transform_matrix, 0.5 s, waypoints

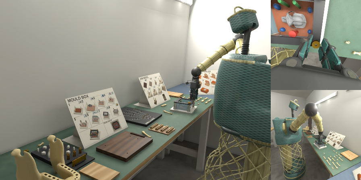R 518 -320 968, 0 0 -100, 4 -100 0, 31. Base. Camera -396 1608 1487, 62 -75 -22, -76 -65 4
matrix: 0.999 0.038 -0.001 0.518 0.038 -0.999 0.001 -0.320 -0.001 -0.001 -1.000 0.968; gripper: 0.031
base: 0.000 0.000 0.000

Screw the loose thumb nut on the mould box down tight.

matrix: 0.478 0.879 0.000 0.518 0.879 -0.478 0.000 -0.321 0.000 0.000 -1.000 0.969; gripper: 0.030
